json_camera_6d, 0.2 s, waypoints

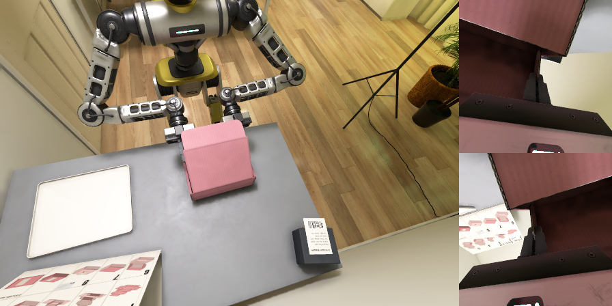R -157 20 745, 24 95 -21, 97 -22 12, 3. L 55 -31 787, 31 93 -19, 92 -25 29, 3. Base. Camera 801, 6 -48 -87
{"right": {"position": [-0.157, 0.020, 0.745], "rotation": [-0.072, 0.229, 0.971, 0.969, -0.216, 0.123], "gripper": 0.003}, "left": {"position": [0.055, -0.031, 0.787], "rotation": [-0.222, 0.269, 0.937, 0.925, -0.247, 0.290], "gripper": 0.003}, "base": [0.000, 0.000, 0.000]}

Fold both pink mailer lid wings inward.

{"right": {"position": [-0.165, 0.028, 0.775], "rotation": [-0.081, 0.312, 0.947, 0.958, -0.238, 0.161], "gripper": 0.000}, "left": {"position": [0.052, -0.022, 0.820], "rotation": [-0.155, 0.325, 0.933, 0.941, -0.238, 0.239], "gripper": 0.000}, "base": [0.000, 0.000, 0.000]}
